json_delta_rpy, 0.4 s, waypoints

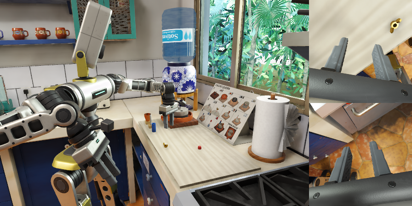R 358 -352 196, 49 12 -86, 25 -97 0, 31. L 360 261 109, 0 0 -100, -38 -92 0, 42. Base. Camera 622 -776 531, -30 92 -27, 95 30 -4

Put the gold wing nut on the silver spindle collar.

{"right": {"position": {"x": -0.1, "y": 0.0, "z": -0.4}}, "left": {"position": {"x": -2.8, "y": -66.8, "z": -36.7}, "rotation": {"roll": -0.1, "pitch": -0.4, "yaw": -13.3}}}
